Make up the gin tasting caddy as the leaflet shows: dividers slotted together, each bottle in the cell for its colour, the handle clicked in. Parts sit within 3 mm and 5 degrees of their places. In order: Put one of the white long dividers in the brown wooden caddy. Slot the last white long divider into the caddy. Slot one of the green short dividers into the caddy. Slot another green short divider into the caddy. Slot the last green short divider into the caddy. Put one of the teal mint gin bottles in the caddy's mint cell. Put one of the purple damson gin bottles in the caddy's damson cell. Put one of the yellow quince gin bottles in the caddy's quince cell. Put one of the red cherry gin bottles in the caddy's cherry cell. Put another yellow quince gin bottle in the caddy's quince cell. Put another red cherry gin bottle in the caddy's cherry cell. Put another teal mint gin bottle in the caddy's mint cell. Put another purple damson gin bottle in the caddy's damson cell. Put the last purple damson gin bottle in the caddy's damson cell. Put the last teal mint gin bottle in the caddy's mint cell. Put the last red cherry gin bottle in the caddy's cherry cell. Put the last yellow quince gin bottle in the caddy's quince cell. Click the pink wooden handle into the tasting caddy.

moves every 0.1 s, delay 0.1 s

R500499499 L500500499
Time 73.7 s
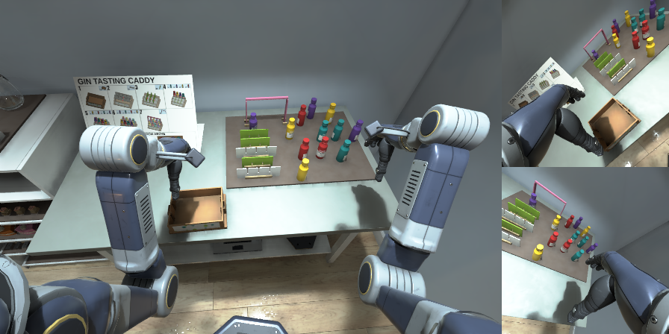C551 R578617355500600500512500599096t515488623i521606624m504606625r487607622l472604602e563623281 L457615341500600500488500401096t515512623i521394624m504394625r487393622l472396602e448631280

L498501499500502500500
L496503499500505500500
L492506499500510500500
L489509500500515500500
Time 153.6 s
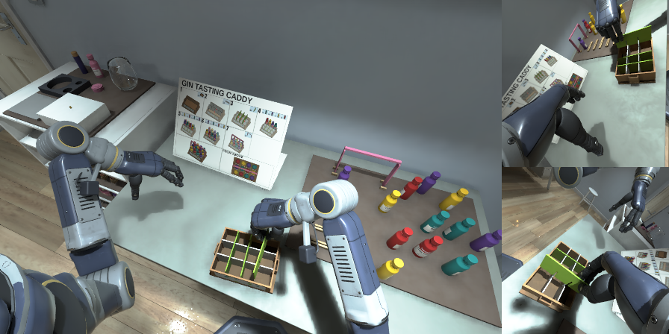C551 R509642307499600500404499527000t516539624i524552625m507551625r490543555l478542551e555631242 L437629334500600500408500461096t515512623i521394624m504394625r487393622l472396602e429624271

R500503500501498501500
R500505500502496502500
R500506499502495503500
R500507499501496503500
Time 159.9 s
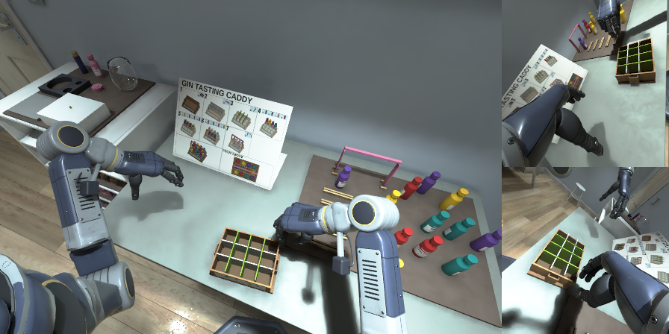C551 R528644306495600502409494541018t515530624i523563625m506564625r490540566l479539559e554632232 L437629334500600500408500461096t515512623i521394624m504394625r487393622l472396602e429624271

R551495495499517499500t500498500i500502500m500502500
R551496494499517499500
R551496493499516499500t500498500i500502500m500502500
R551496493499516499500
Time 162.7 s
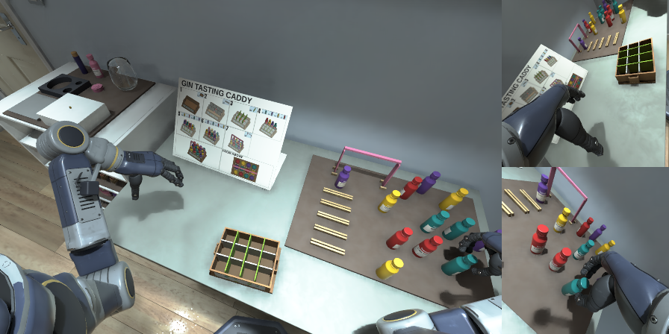C551 R638649295499600500514500599038t515520624i523573625m506573625r490540566l479539559e571627251 L437629334500600500408500461096t515512623i521394624m504394625r487393622l472396602e429624271

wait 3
Rt500504500i500496500m500495500
hold
Rt500504500i500496500m500495500
Rt500504500i500495500m500495500
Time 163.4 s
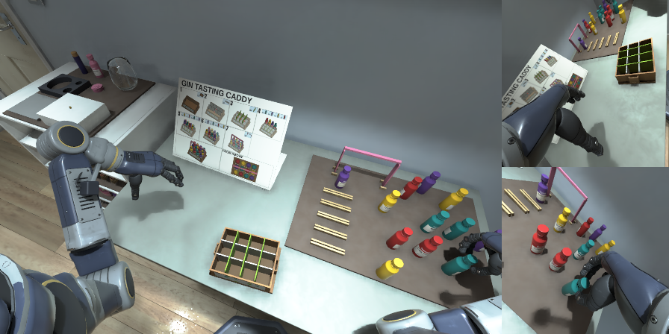C551 R638649295500600500514500599031t515523624i523570625m506569625r490540566l479539559e571627251 L437629334500600500408500461096t515512623i521394624m504394625r487393622l472396602e429624271

Rm500495500
Rt500503500i500495500m500495500
Rt500503500i500495500m500495500
Rt500503500i500495500m500495500
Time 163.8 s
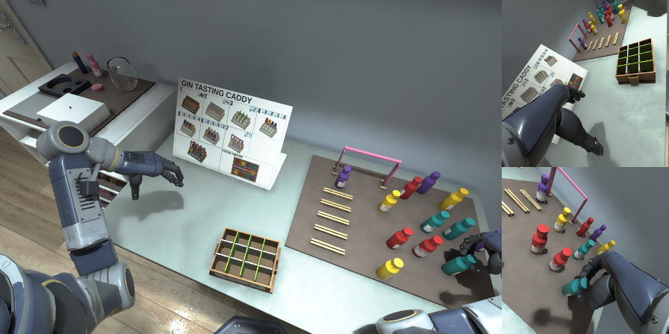C551 R638649295500600500514500599023t515527624i523565625m506563626r490540566l479539559e571627251 L437629334500600500408500461096t515512623i521394624m504394625r487393622l472396602e429624271

Rt500503500i500495500m500494500
Rt500499500i500495500m500499499
Ri500495500m500500499
Rt500502500i500499500m500498499
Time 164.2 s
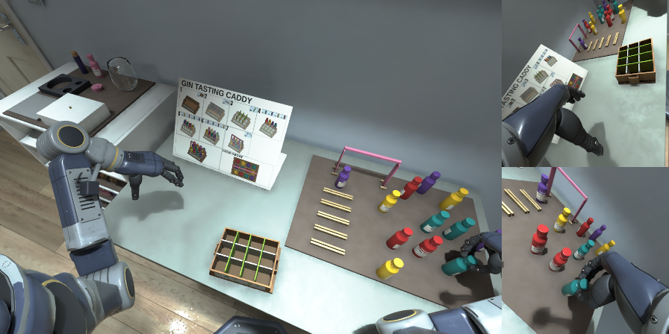C551 R638649295500600500514500599018t515527624i524559626m506560626r490540566l479539559e571627251 L437629334500600500408500461096t515512623i521394624m504394625r487393622l472396602e429624271

Rt501508499i500499499m500495499r500500499l500500499
Rt501511498i499498499m500494499r500500497l500500497
hold
R500496499i499496499m500494498r500500497
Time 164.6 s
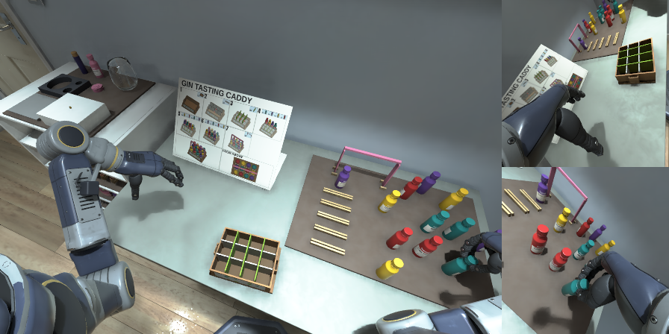C551 R638649295500600500514500599016t515528624i524559626m506559626r490540564l479539558e571627251 L437629334500600500408500461096t515512623i521394624m504394625r487393622l472396602e429624271

R500488499t500509498r500500497l501501498
R500478500l501501498
R500470500t500510497r500500497l501501498
R500465500t501511497i499495498m499493497r500500497l500500498
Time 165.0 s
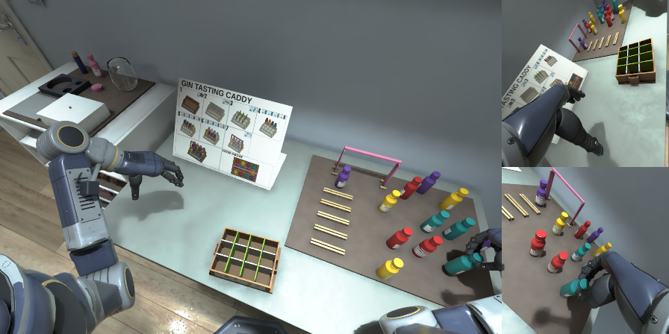C551 R638643295500600500514500599016t515528624i523559626m507559626r491540561l479540555e572626252 L437629334500600500408500461096t515512623i521394624m504394625r487393622l472396602e428624271

R500464499t501512497l500500498
R500463499m499492496r499501498l500500498
R499463499l500501498
R489468500500498500500r500501499
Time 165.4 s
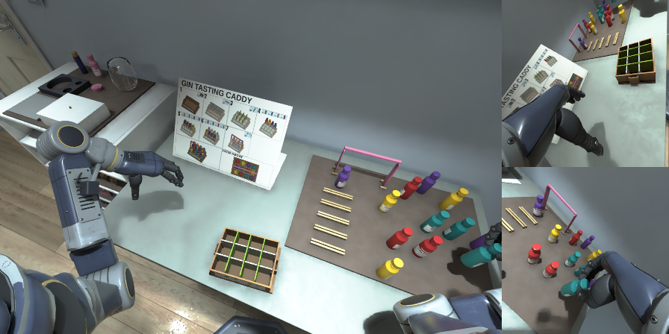C551 R638627295500600500514500599016t515528624i523559625m506559626r490540558l479540553e579623257 L437629334500600500408500461096t515512623i521394624m504394625r487393622l472396602e428624271

R474477501500495500500t500512497m500493497r500501499l500501499
R461487503500493500500e491507490
R453496504499491500500e487513476
R450501504499490500500r500501499e485514473
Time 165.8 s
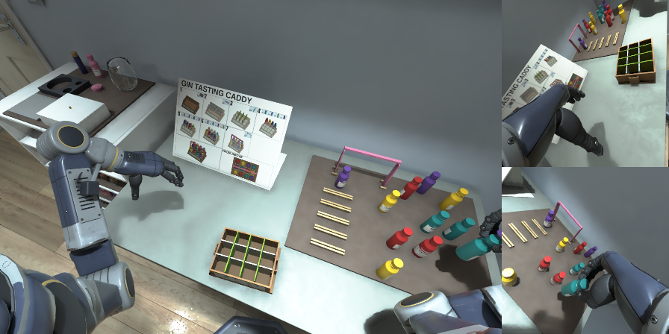C551 R626619296501600500506500600016t515528624i523559625m506558625r490541557l478542551e579622257 L437629334500600500408500461096t515512623i521394624m504394625r487393622l472396602e428624270

R449502504500490501500e484512476
R449502504500491501500e484510481
R449502505500491501500e482508486
R449501505500490501500
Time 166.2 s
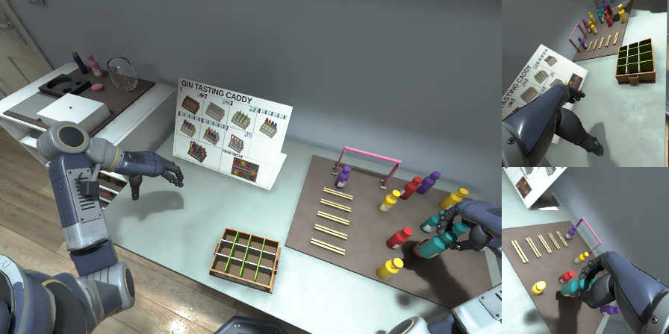C551 R604620298501600499492501600016t515528624i523559625m506558626r490542556l478542551e573628247 L437629334500600500408500461096t515512623i521394624m504394625r487393622l472396602e429624271

R449501505500490501500
R449502504500490500500
R450502503500491500500
R450501502500491501500
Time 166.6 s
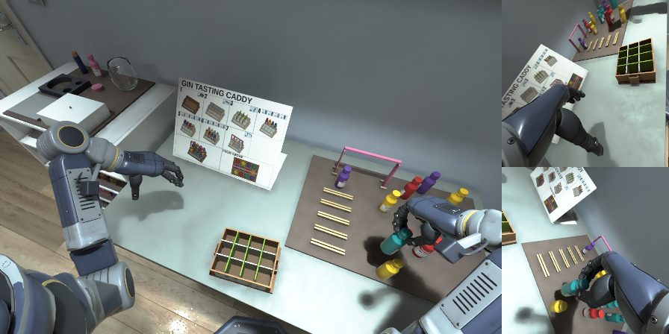C551 R582621300501600499477501597015t515528624i523559625m506558626r490542556l478542551e564630242 L437629334500600500408500461096t515512623i521394624m504394625r487393622l472396602e429624271

R451501503500490501500
R451501504500490500500
R451501503500491500500
R451501503500491501500
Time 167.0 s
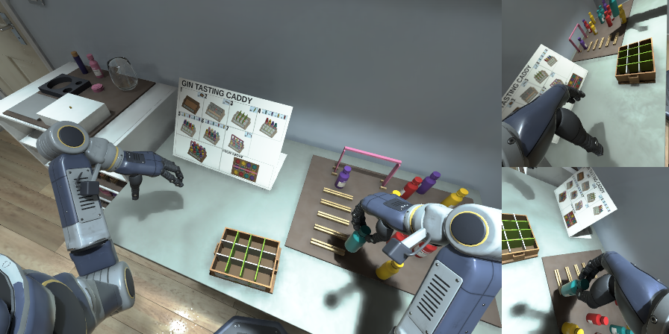C551 R560622302501600498463502593015t515528624i523559625m506558625r490542556l478542551e558631238 L437629334500600500408500461096t515512623i521394624m504394625r487393622l472396602e429624271

R451501503500490501500
R451501503500490500500
R451502503500491500500
R451502504500491501500
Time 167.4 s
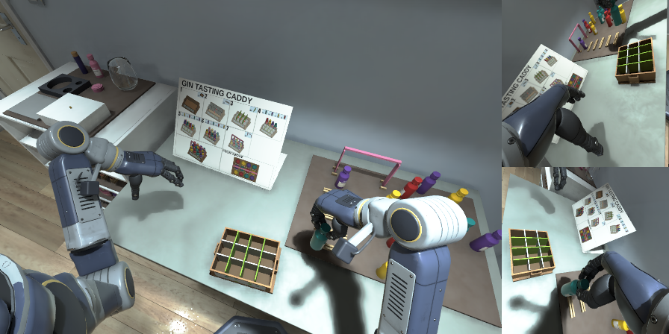C551 R538623304502600498450503587015t515528624i523559625m506558625r490542556l478542551e558631238 L437629334500600500408500461096t515512623i521394624m504394625r487393622l472396602e429624271

R451501505500490501500
R456503505501491500500t499512497r499501499
R464508504500493500500
R475512502500495501500
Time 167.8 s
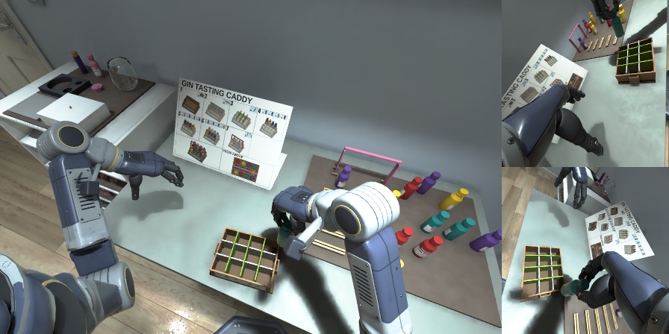C551 R518624306502600498439503579015t515528624i523559625m506558626r490542556l478542551e559630244 L437629334500600500408500461096t515512623i521394624m504394625r487393622l472396602e429624271

R489514501
R498513499
R500510498
R500507499
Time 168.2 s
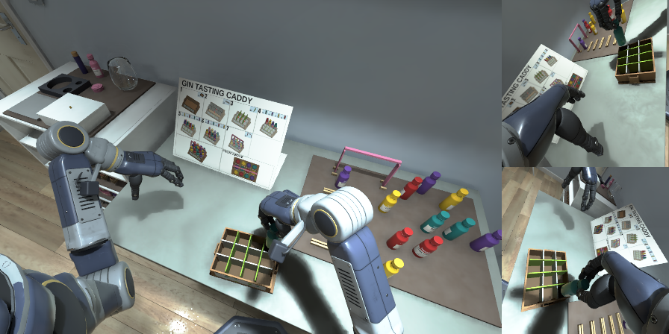C551 R513630307502600498436503577015t515528624i523559625m506559626r490543556l478542551e558631242 L437629334500600500408500461096t515512623i521394624m504394625r487393622l472396602e429624271

hold
R501500499
hold
hold
R501501499501500500500
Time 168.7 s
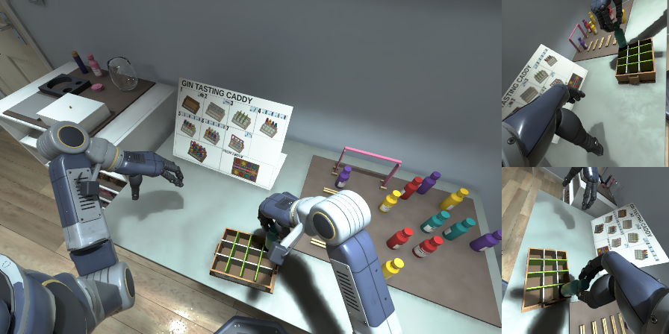C551 R513632307501600498436502577015t515528624i523559625m506559626r490543556l478542551e557631239 L437629334500600500408500461096t515512623i521394624m504394625r487393622l472396602e429624271

R501503499
R501506499502500500500i500496499m500492496
R501508499
R501510498
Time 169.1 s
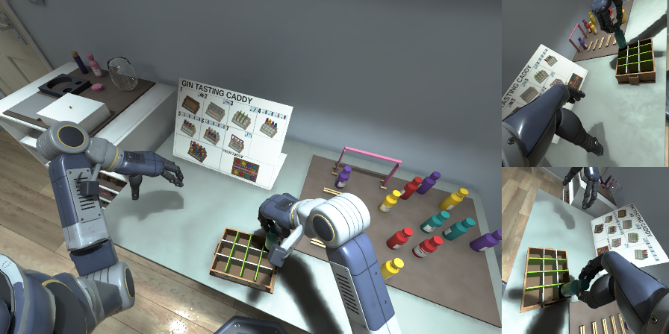C551 R513633307501600500436501577015t515528624i523559625m506558626r490543556l478542551e557631236 L437629334500600500408500461096t515512623i521394624m504394625r487393622l472396602e429624271

R501511499
R501514499
R501517499
R501518499
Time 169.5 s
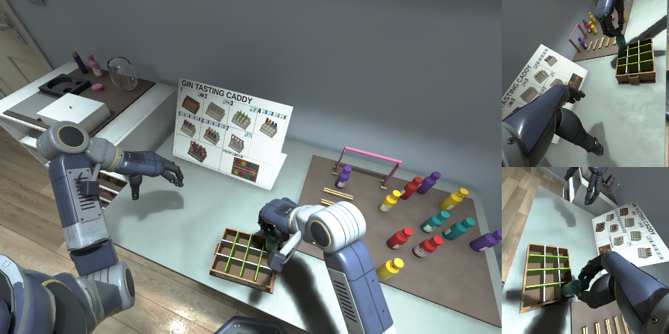C551 R513639307501600500436501577015t515528624i524558625m506558625r490543556l478542551e556632231 L437629334500600500408500461096t515512623i521394624m504394625r487393622l472396602e429624271

R500517499501500500500
R500513498
R500508499
R501505499
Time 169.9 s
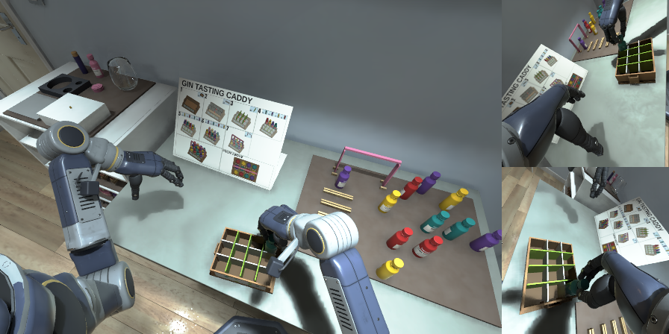C551 R513646307501600501436501577015t515528624i524558625m506558625r490543556l478542551e554631225 L437629334500600500408500461096t515512623i521394624m504394625r487393622l472396602e429624271

R501503499
hold
hold
Rt501512497
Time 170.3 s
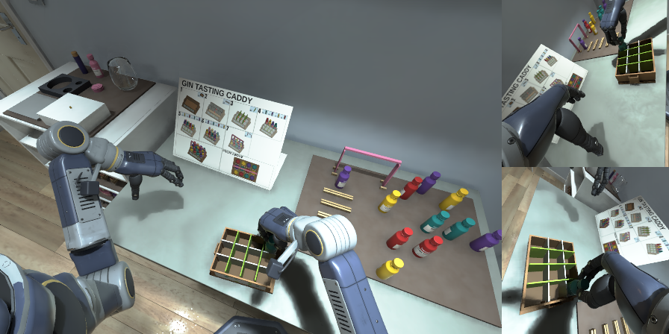C551 R513648307502600501436500577015t515528624i524558625m506558625r490543556l478542551e554631223 L437629334500600500408500461096t515512623i521394624m504394625r487393622l472396602e429624271

hold
Rt501509498i499497499m500494497
Rt500503499i500499499m500498499
Rt500499500i500501500m500501500
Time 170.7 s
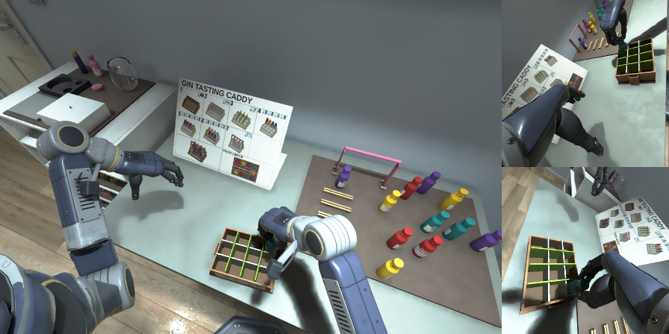C551 R513648307501600501436500577016t515528624i524559625m506558625r490543556l478542551e554631223 L437629334500600500408500461096t515512623i521394624m504394625r487393622l472396602e429624271

Rt499498500i500502500m500502500
Rt500497500i500504500m500503500
Rt500496500i500505500m500504500
Rt500495500i500508500m500509500r500500503l500499502
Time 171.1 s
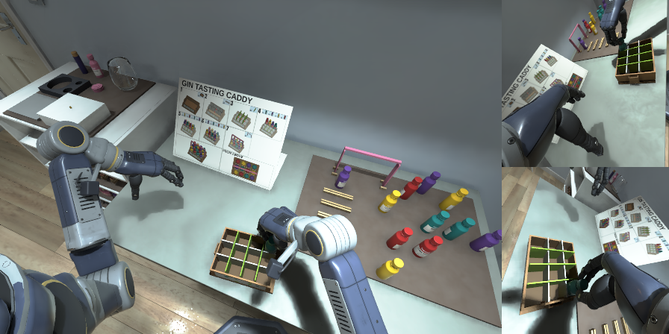C551 R513648307501600501436500577021t515525624i524561625m506561626r490543556l478542551e554631223 L437629334500600500408500461096t515512623i521394624m504394625r487393622l472396602e429624271

Rt500499500i500507500r500499504l501498505
Rr500498507l500499504
Rr500499504
Rt500501500r500501504l501498503
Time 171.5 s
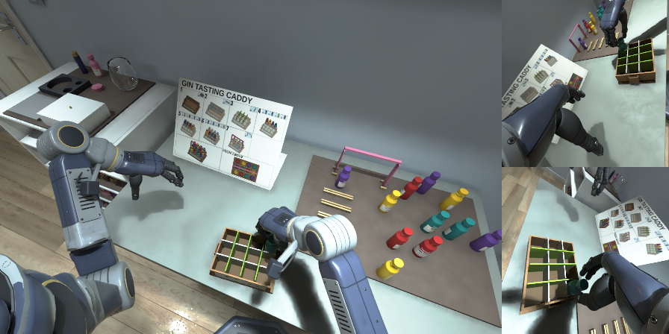C551 R513648307501600501436500577031t515523624i524569625m506570626r490541561l478540555e554631223 L437629334500600500408500461096t515512623i521394624m504394625r487393622l472396602e429624271

Rr500500502l501498503
Rr500500502
hold
Rr500500501l500501501
Rr500499501
R500496499
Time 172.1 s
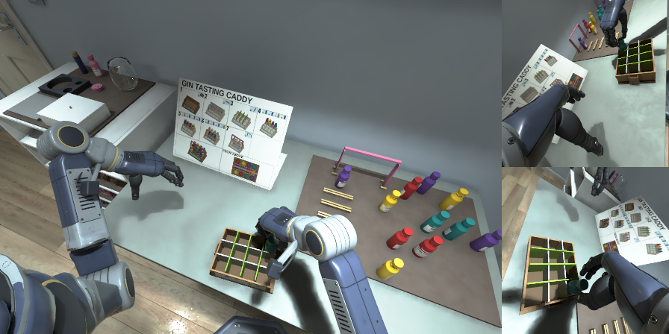C551 R513648307501600501436500577031t515524624i524569625m506570626r490541565l479539559e554631223 L437629334500600500408500461096t515512623i521394624m504394625r487393622l472396602e429624271

R500490499r500499501l500500501
R500483499
R503478499
R515480499500503500500
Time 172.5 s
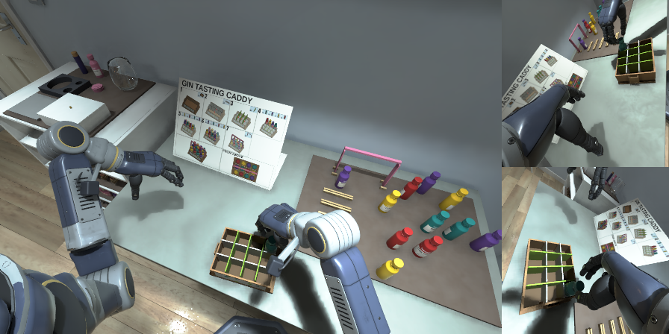C551 R513642307501600501437500577031t515524624i524569625m506570626r490540566l479539560e554631226 L437629334500600500408500461096t515512623i521394624m504394625r487393622l472396602e429624271

R529485500500506500500
R540492500500507500500
R547497500500508500500i499501500
R550499501499509500500
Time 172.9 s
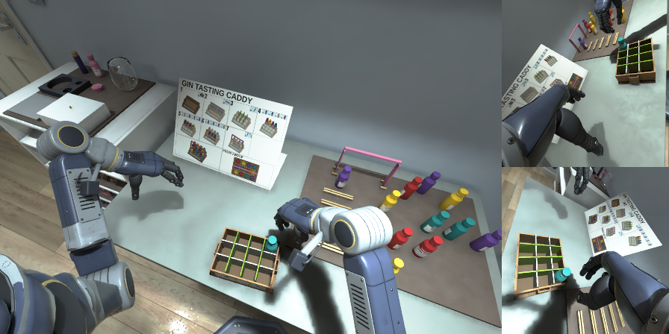C551 R527637307501600501443500582031t515524624i524569625m506570626r490540566l479539560e554631227 L437629334500600500408500461096t515512623i521394624m504394625r487393622l472396602e429624271

R550499501499509500500t500499500i500501500
R550498501500509500500
R550498501500509500500m500501500
R550499501500509500500
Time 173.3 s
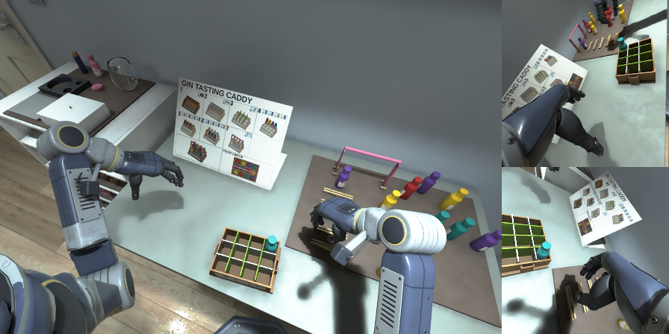C551 R548636308501600500455500590032t515523624i524570625m506570626r490540566l479539560e551631226 L437629334500600500408500461096t515512623i521394624m504394625r487393622l472396602e429624271

R549500502500509500500
R548500501500509500500
R549500500500509499500i500501500
R549500499500509499500
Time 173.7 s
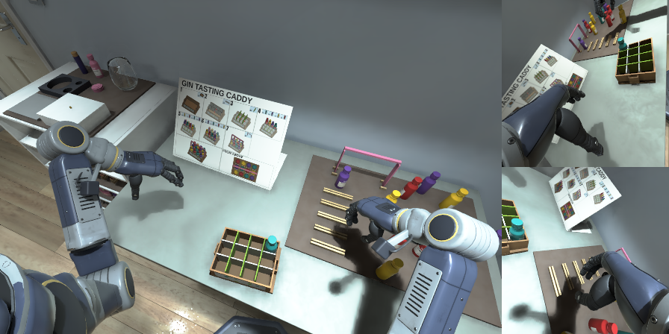C551 R570636309500600500468500595033t515523624i524570625m506571626r490540566l479539560e553632231 L437629334500600500408500461096t515512623i521394624m504394625r487393622l472396602e429624271

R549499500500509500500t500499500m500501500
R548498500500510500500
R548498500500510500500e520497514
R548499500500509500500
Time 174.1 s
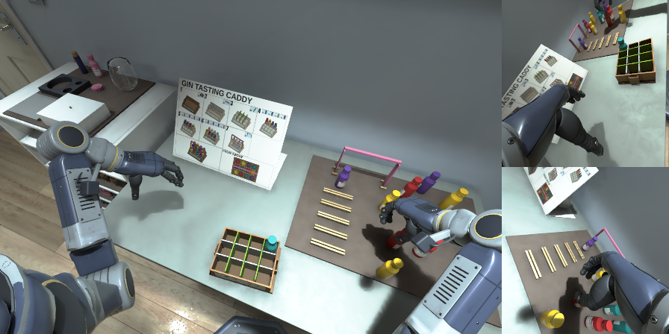C551 R591636309500600500482500598034t515522624i524571625m506572626r490540566l479539560e558631238 L437629334500600500408500461096t515512623i521394624m504394625r487393622l472396602e429624271

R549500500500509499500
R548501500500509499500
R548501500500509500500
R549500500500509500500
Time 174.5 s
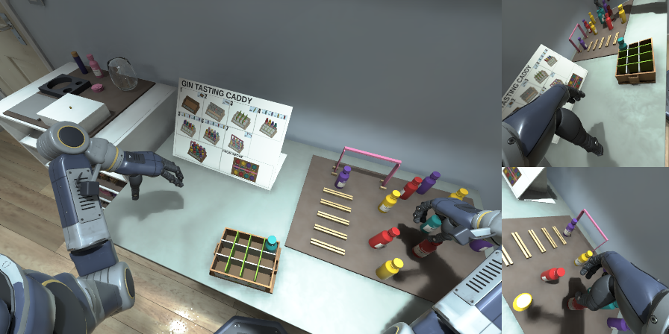C551 R612637310500600500496500600034t515522624i524571625m506572626r490540566l479539560e567629244 L437629334500600500408500461096t515512623i521394624m504394625r487393622l472396602e429624271

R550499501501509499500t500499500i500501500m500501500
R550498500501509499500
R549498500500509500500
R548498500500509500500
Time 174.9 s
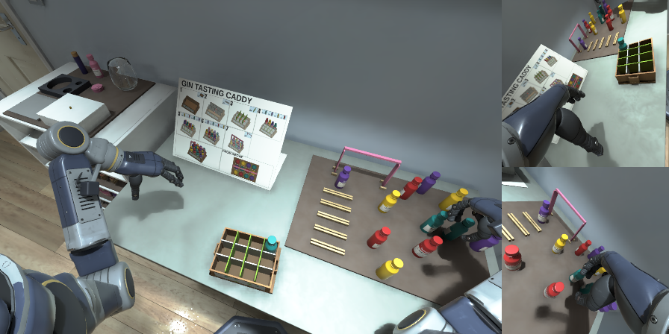C551 R634636310500600500509500600036t515522624i524572625m506572626r490540566l479539560e578625250 L437629334500600500408500461096t515512623i521394624m504394625r487393622l472396602e429624270

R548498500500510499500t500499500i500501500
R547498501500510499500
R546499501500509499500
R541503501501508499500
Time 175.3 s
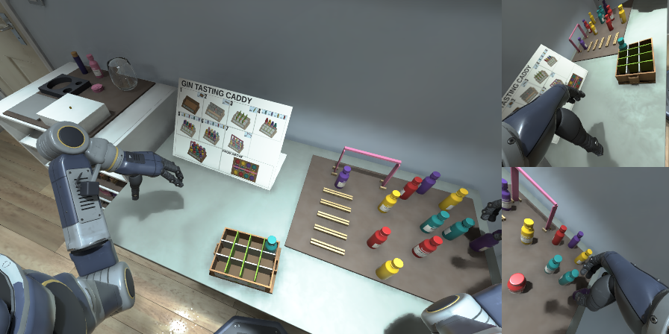C551 R655636311499600500523501597037t514521624i524573625m506573626r490540566l479539560e589618255 L437629334500600500408500461096t515512623i521394624m504394625r487393622l472396602e429624270

R535509501501507499500
R521515501500504499500
R508519500
R501519499
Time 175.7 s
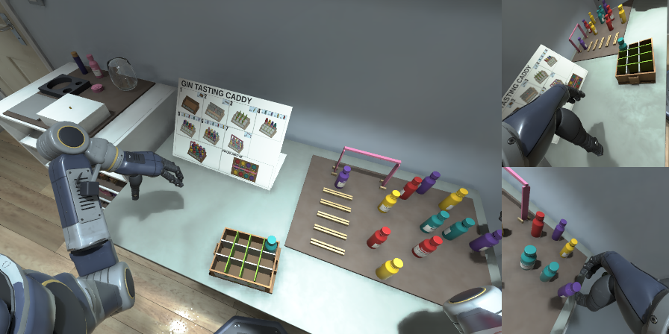C551 R668641312499600500531500595037t514521624i524573625m506573626r490540566l479539560e596612257 L437629334500600500408500461096t515512623i521394624m504394625r487393622l472396602e428624270

R499516499
R498512499
R498508499
R499504500
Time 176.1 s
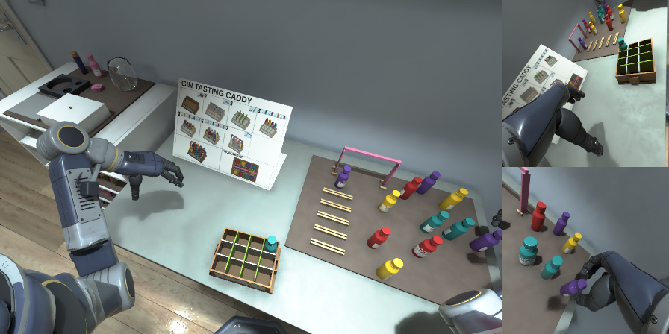C551 R668648311500600500531500595037t514521624i524573625m506573626r490540566l479539560e595614256 L437629334500600500408500461096t515512623i521394624m504394625r487393622l472396602e428624270

hold
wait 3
R499499499
R498498499
hold
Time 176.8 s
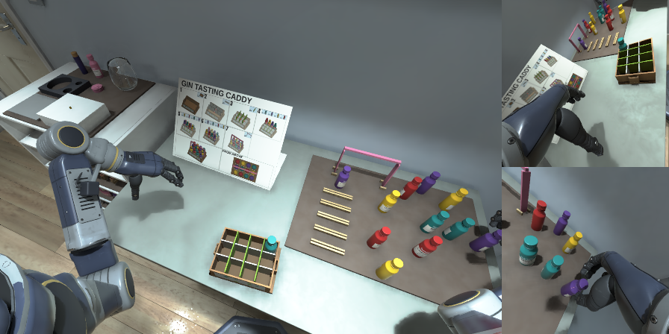C551 R668649312500600500531500595037t514521624i524573625m506573626r490540566l479539560e595614256 L437629334500600500408500461096t515512623i521394624m504394625r487393622l472396602e428624270

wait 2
Rt501505500i500496500m500494499
hold
Ri500496500m500494500
Rt500504500i500496500m500495500
